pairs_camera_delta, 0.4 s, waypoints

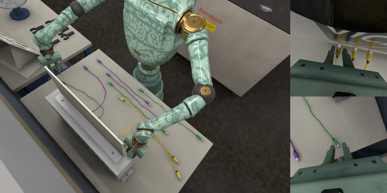R -535 -139 1064, 6 80 59, -76 42 -49, 25. L -74 287 866, -36 69 62, -73 -63 28, 25. Base. Camera 982, 9 -49 -87

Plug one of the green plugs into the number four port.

R: position x=+0 y=-1 z=+0 rotation rx=+0.0 ry=+0.1 rz=-0.2 | L: position x=+2 y=-4 z=-2 rotation rx=+0.0 ry=-0.1 rz=+0.3 | base forward=+0 left=+0 turn_left=+0.0
